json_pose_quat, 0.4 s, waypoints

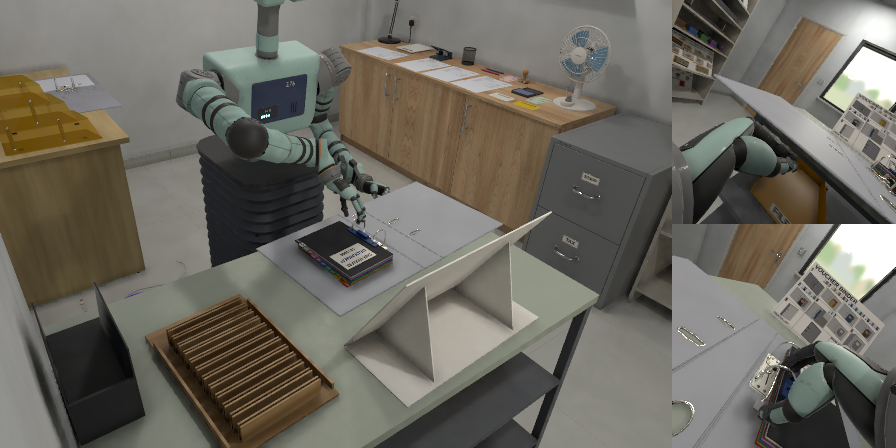R 432 25 860, 18 14 -97, 98 -2 18, 50, tips 13 8 105, 18 71 105, 4 71 105. L 313 240 778, 73 -67 -13, -68 -74 -1, 0, tips 12 -36 105, 18 -43 106, 3 -43 105. Base. Camera 1357 -791 1601, -66 54 -53, 62 79 3
{"right": {"position": [0.432, 0.025, 0.860], "rotation": [0.014, 0.704, 0.701, 0.112], "gripper": 0.050, "thumb": [0.013, 0.008, 0.105], "index": [0.018, 0.071, 0.105], "middle": [0.004, 0.071, 0.105]}, "left": {"position": [0.313, 0.240, 0.778], "rotation": [0.237, 0.700, -0.276, 0.614], "gripper": 0.000, "thumb": [0.012, -0.036, 0.105], "index": [0.018, -0.043, 0.106], "middle": [0.003, -0.043, 0.105]}, "base": [0.000, 0.000, 0.000]}

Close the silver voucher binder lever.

{"right": {"position": [0.433, 0.024, 0.874], "rotation": [0.014, 0.704, 0.701, 0.111], "gripper": 0.048, "index": [0.018, 0.068, 0.105], "middle": [0.004, 0.070, 0.105]}, "left": {"position": [0.343, 0.219, 0.770], "rotation": [0.233, 0.703, -0.272, 0.614], "thumb": [0.013, -0.039, 0.104], "index": [0.018, -0.040, 0.105], "middle": [0.004, -0.044, 0.104]}}
